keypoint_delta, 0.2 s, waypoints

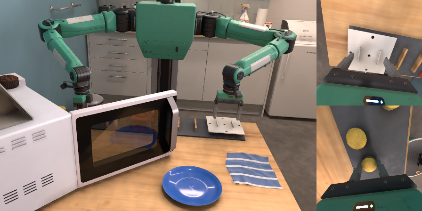R -329 602 1196, 1 100 0, 9 0 100, 45. L 338 557 1163, -1 100 -1, -100 -1 8, 94. Base. Camera 634, 2 41 91, 100 -4 0

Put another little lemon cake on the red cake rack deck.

R500499500501501507499501494 L500500500 B500500500
